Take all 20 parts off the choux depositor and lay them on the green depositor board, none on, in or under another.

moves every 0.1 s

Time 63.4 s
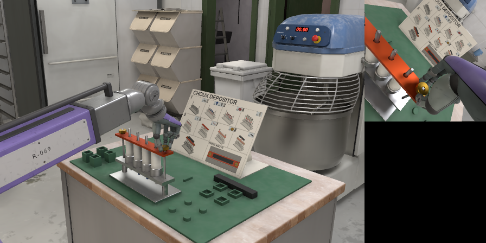C516 R485608545500600499547501588022t515528622i524565623m506565623r492528568l483530559e457562501

R500499498502438501500r500500496l500501498
R500499498501438501500
R500498498501442501500
R500496498501461501500r500500497
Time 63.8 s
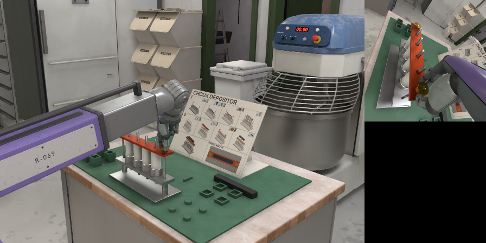C516 R485608545501600500470501595022t514528622i524565623m506565623r492528566l483531557e477561501

R500495498501482501500
R500495498
hold
hold
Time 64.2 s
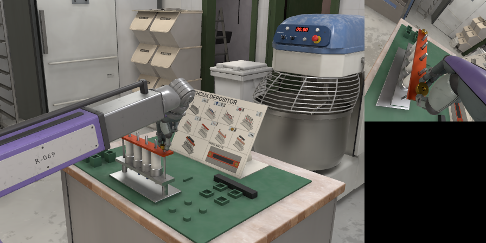C516 R485607545500600500463500593022t514528622i524565623m506565623r492528564l483531557e481561503

hold
R500493498
R500488498
R501484497500502500500
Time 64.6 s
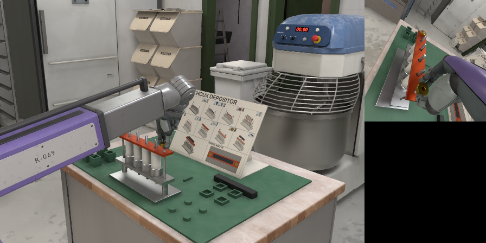C516 R485604545500600500463500593022t514528622i524565623m506565623r492528564l483531557e481559503

R502485495500504500500
R505489492500509500500
R508494488500514500500
R511498485500518500500
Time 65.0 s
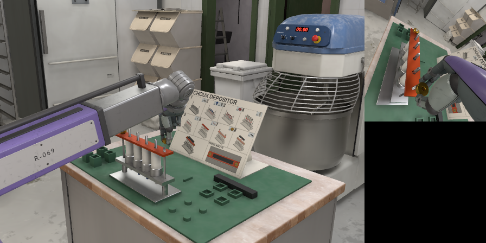C516 R488601541500600500476500597022t514528622i524565623m506565623r492528564l483531557e480555499

R511500484500519500500
R511501484500520500500
R511501484500520500500
R511501485500520500500
